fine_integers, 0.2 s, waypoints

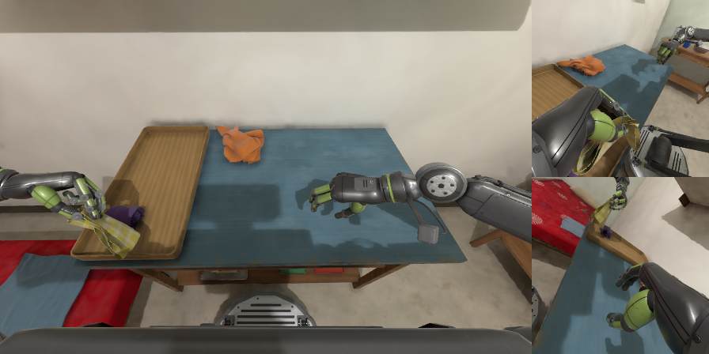R 338 -152 894, 8 29 -95, 25 92 30, 50, tips 15 14 124, 24 79 125, 6 80 125, -10 40 66, -22 39 59. L 291 366 957, -44 -58 -68, -80 60 1, 0, tips 12 -36 126, 25 -49 125, 3 -52 126, -10 -43 56, -22 -41 51. Base. Head 0 51. Camera 96 1 1331, 62 0 -78, 0 -100 0
33760,-15221,89384,4038,30372,4729,5048,1480,1393,12433,2351,7910,12527,630,7972,12535,-993,4012,6607,-2157,3928,5907,29131,36598,95679,10634,-21155,4479,0,1211,-3600,12562,2502,-4872,12524,324,-5241,12648,-1012,-4322,5585,-2158,-4138,5082,0,0,0,17,8986

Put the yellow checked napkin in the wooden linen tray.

33777,-15215,89378,4035,30373,4738,5102,1493,1379,12432,2353,7890,12526,633,7898,12534,-994,4016,6544,-2146,3927,5911,29399,37338,95739,9456,-20871,4587,0,1685,-6287,11552,2044,-3758,12119,486,-3967,11954,-1027,-4352,5562,-2114,-4138,5082,1,21,1,17,8968
